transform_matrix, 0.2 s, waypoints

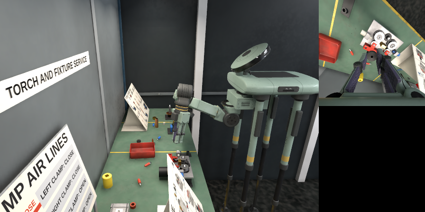R 626 396 196, 16 16 -97, -54 84 5, 25. Base. Camera 712 1342 730, 0 -94 -35, -100 0 -1
matrix: -0.828 -0.538 0.158 0.626 -0.517 0.841 0.159 0.396 -0.219 0.050 -0.975 0.196; gripper: 0.025
base: 0.000 0.000 0.000

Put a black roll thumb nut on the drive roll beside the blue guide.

matrix: -0.695 -0.715 0.082 0.606 -0.707 0.699 0.101 0.446 -0.130 0.012 -0.991 0.184; gripper: 0.015
